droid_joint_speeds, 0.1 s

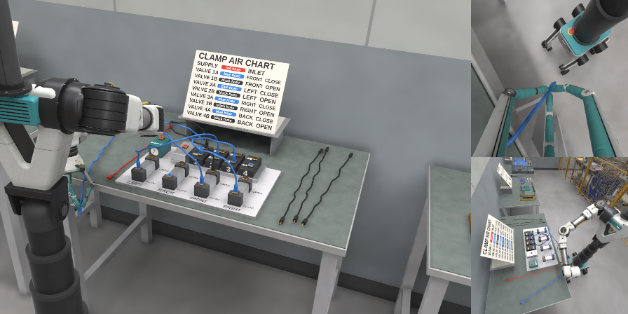R joints 63 2 -99 70 -108 82 138, 390 114 768, -12 -13 -98, -43 90 -6, 8, tips 0 -9 199, 10 5 199, -9 5 199. Torso joints 457. Base. Camera -934 -678 1803, 86 14 -48, 18 -98 5

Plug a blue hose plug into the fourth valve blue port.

[0.00, 0.00, 0.00, 0.00, 0.00, 0.00, 0.00, 1.00, 0.000, 0.013, 0.001, -0.011, -0.006, 0.000, 0.014, -0.004, 0.001, 0.000, 0.000, 0.000, 0.00]
